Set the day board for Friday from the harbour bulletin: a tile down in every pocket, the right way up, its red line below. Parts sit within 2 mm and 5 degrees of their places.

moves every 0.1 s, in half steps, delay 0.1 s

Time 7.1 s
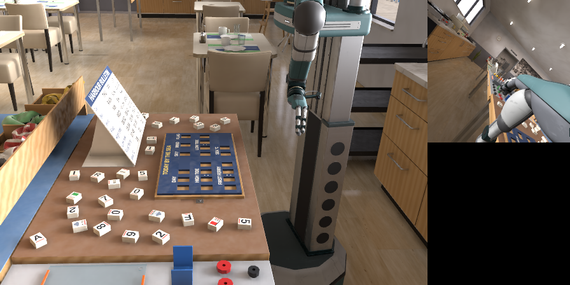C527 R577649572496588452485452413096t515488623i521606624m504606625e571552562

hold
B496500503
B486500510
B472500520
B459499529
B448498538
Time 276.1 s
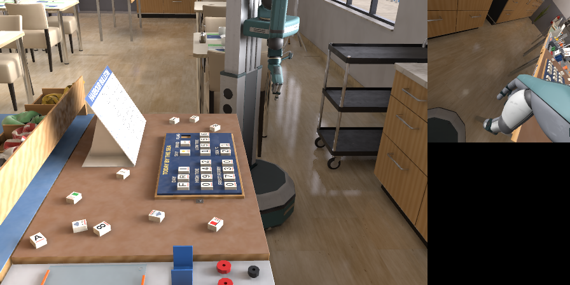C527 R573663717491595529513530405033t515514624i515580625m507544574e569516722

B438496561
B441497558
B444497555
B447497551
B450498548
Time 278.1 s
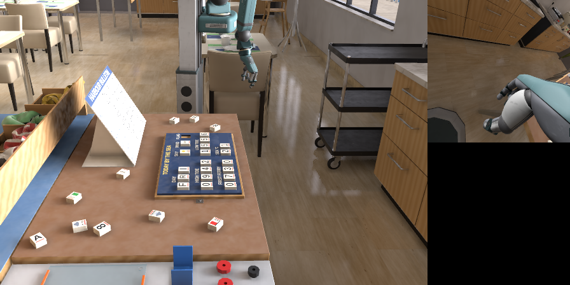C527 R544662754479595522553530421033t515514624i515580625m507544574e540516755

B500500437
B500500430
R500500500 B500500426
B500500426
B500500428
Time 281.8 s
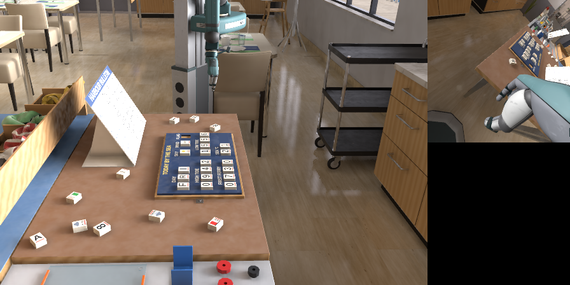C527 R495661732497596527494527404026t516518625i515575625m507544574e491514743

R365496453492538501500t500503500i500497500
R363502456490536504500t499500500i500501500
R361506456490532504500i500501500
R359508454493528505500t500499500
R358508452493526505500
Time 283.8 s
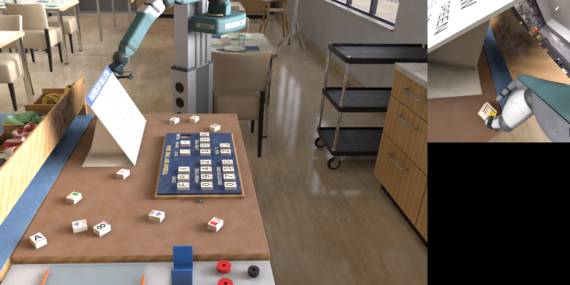C527 R376675689498600503430501429025t515519625i515575625m507544574e442562754

hold
R500500500500500500500
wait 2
R496518503
R491536506
R493540505
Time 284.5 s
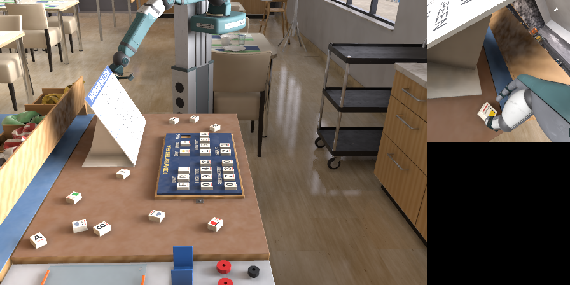C527 R376678689497600503430500429025t515519625i515575625m507544574e442566755

R496530503500500500500
R500516500
hold
R500500500
hold
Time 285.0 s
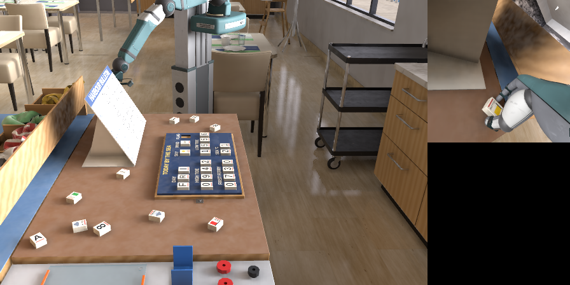C527 R375683690497600503430500429025t515519625i515575625m507544574e442571755

Rt500507500i500495500
Rt500513500i500489500
Ri500489500
Rt500502499i500498499
R500500500500496502500t501503499i501497499m500500498
R502500498508480513500m500500497
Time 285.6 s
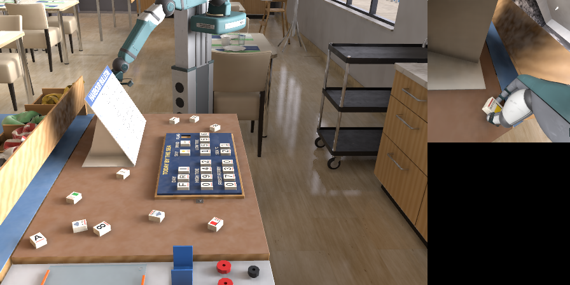C527 R375683690497600503430500429015t515526625i515569625m507544574e442571755

R504500497518460523500t500506499i500494499m500500497
R508500497521452529500i500494499m500500497
R508500499519456529500m500500497
R504486501511472520500m500500497
R504470501
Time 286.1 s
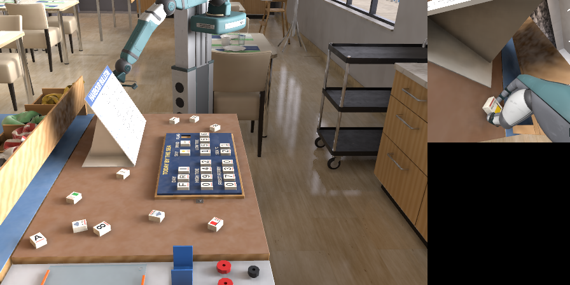C527 R375683690473596513458500409014t515527625i515568625m507544569e443568753

R525460504500496500500
R554456507498496500500
R587458512498494500500
R612462516498492498500
R626470516498490498500
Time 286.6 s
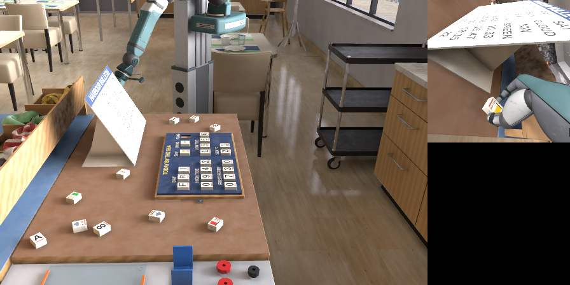C527 R388673691470595510463498407014t515527625i515568625m507544567e447548751

R628478513498488498500
R629482507497486496500
R630486499495486497500
R630490487495484497500
R626494475495482497500
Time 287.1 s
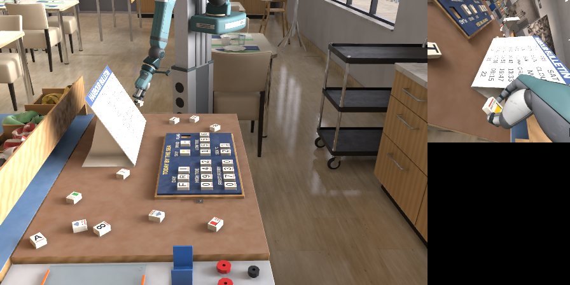C527 R421667693470595503474495404014t515527625i515568625m507544567e460534745

R618496454495480497500
R611500433493480497500
R599506413493482495500
R587510399495484495500
R577510390495484497500
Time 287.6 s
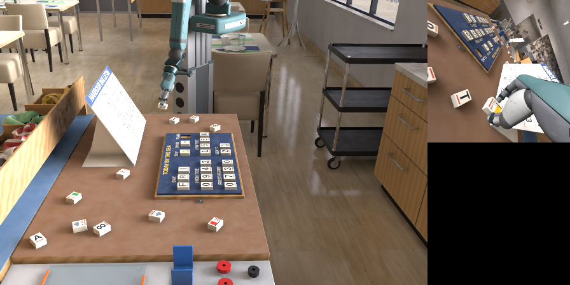C527 R449667677473596493491491401014t515527625i515568625m507544567e475537737

R569510387495486497500
R562510386495488497500
R560512385495488497500
R558516387496488499500
R554524396496490499500
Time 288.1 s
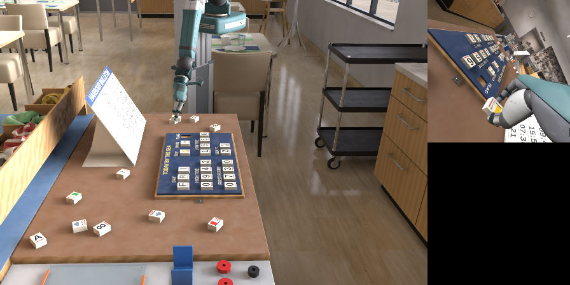C527 R465670647477596488502488401014t515527625i515568625m507544567e485551730

R540528423498494498500
R527530453498496498500
R513518478
hold
hold
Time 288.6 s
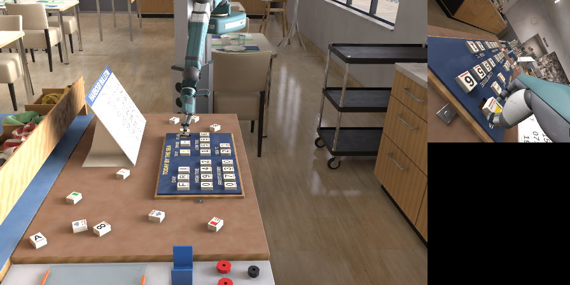C527 R472676632478596486507487401014t515527625i515568625m507544567e489565728

hold
hold
R504506499t501507499
R506510499500502498500m500500499
R506512499
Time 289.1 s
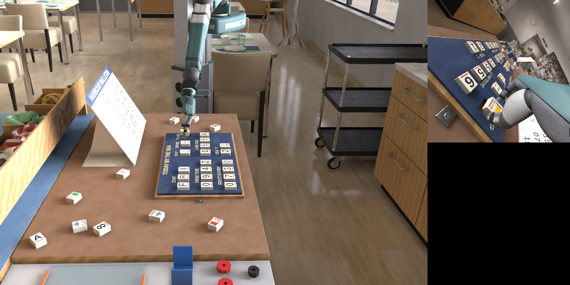C527 R473677632478596485507486401014t515527625i515568625m507544567e489565728

R504510499i501494499
R505506505
R507504507500500500500
R506506501510500496500
R503510495519502495500
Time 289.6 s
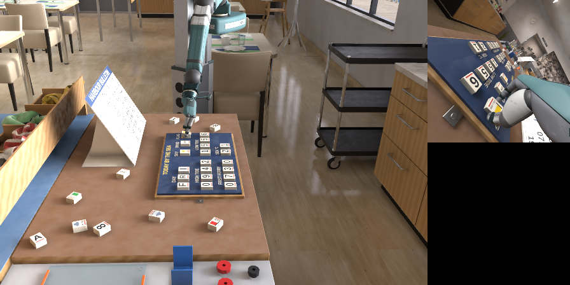C527 R474679633480597487506488401013t514528625i515569626m507544567e490567728

R501510494521500494500
R499510494516500497500
R499508496
R500506500502500500500
R502506500
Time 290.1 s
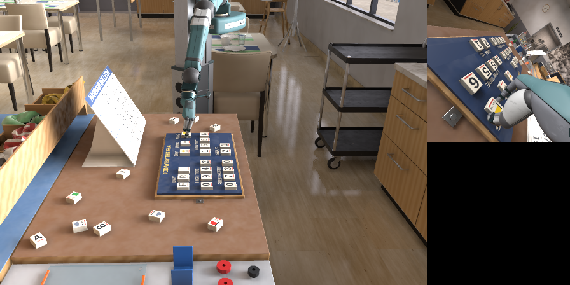C527 R474680632482598499505500400013t515527625i515568626m507544567e490572728

hold
Rt501505499i501495499
Rt500502500i500498500
Rt500499500i500501500
R502504500t500497500i500503500
R500500500t500495500i500505500
R500486500t501490500i500508500m500500503
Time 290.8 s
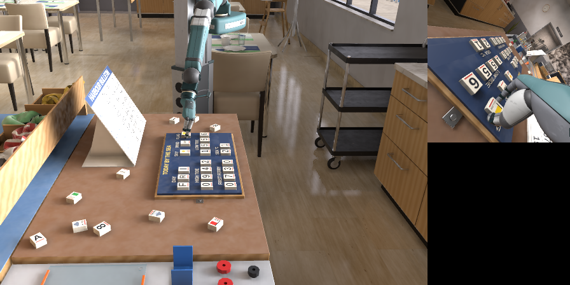C527 R474680632482598499505500400016t514526625i515570626m507544567e490572728

R502468500499504496500m500500505
R513440496501520482500t501496500i500501500m499500506
R529420493504540465500
R543420489506560452500t500501500m500500503
R551434488509574444500
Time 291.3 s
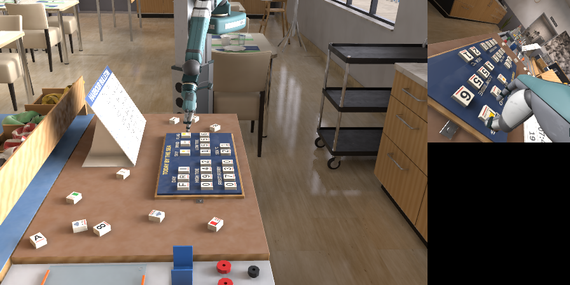C527 R479667631499600502485502401026t515518625i515575626m506544573e491558728

R555448487511582442500t500501500m500500501
R557456489513584443500
R559460490514586447500
R563464492514586449500
R567464491515588453500
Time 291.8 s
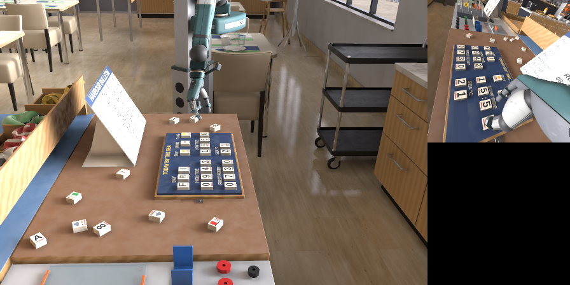C527 R495654628548588492430533437025t515519625i515575626m506543574e497553728

R567466491517590457500
R572468492518590461500
R572470492517588465500
R562474494516574473500
R546480497513556482500
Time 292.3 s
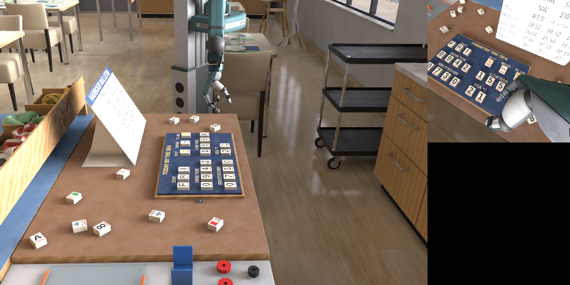C527 R514645624558571459424565506025t515519625i515575626m506543574e506552727

R524490498507530491500
hold
R502500502500502500500
hold
hold
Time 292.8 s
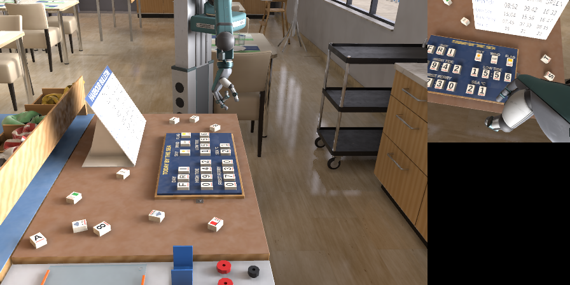C527 R518643624553569451431569523025t515519625i515575626m506543574e508553727

hold
hold
hold
hold
hold
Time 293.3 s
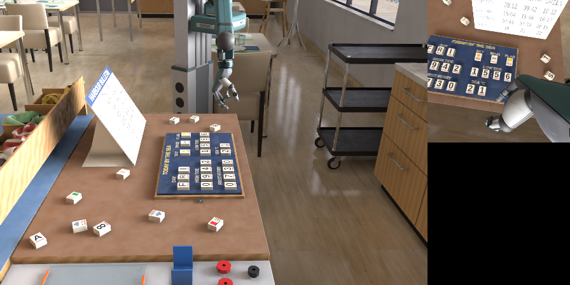C527 R518643624553569451431569523025t515519625i515575626m506543574e508553727

hold
hold
hold
hold
hold
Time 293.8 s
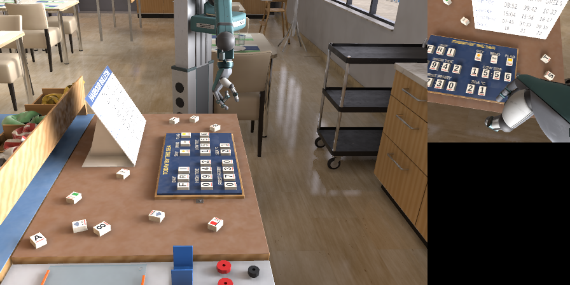C527 R518643624553569451431569523025t515519625i515575626m506543574e508553727

done
